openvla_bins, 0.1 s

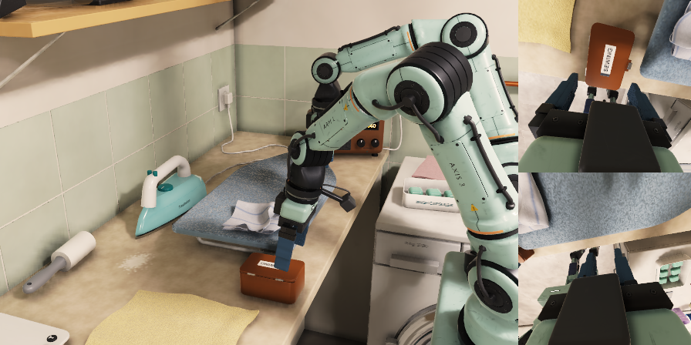R 162 -32 1366, 2 93 37, 37 -35 86, 36. L 62 156 1108, -15 89 42, 36 -35 87, 94. Camera 654, -1 -93 -37

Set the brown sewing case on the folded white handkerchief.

128 128 128 128 128 128 97 128 130 129 128 128 128 254
